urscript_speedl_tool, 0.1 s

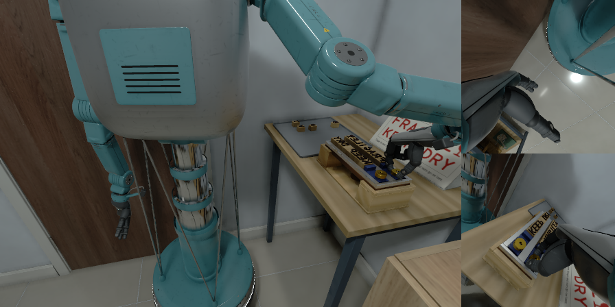R 413 368 499, 0 100 0, -29 0 96, 7, tips 20 31 124, 15 61 125, 6 45 62. L -435 726 611, -4 57 -82, 25 -79 -56, 96, tips 15 12 123, 21 -106 124, 4 -106 125. Base. Camera 1268, -1 52 85, 100 3 0

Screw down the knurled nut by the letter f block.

speedl(in_tool([-0.002, 0.003, -0.005, -0.02, -0.05, 0.84]), a=5) # right
rq_move(255) # right
set_thumb([0.000, 0.000, 0.000]) # right
set_index([0.000, 0.000, 0.000]) # right
set_middle([0.000, 0.000, 0.000]) # right
speedl(in_tool([0.000, 0.000, 0.000, 0.00, 0.00, 0.00]), a=5) # left
rq_move(0) # left
set_thumb([0.000, 0.000, 0.000]) # left
set_index([0.000, 0.000, 0.000]) # left
set_middle([0.000, 0.000, 0.000]) # left
set_base([0.000, 0.000, 0.00])
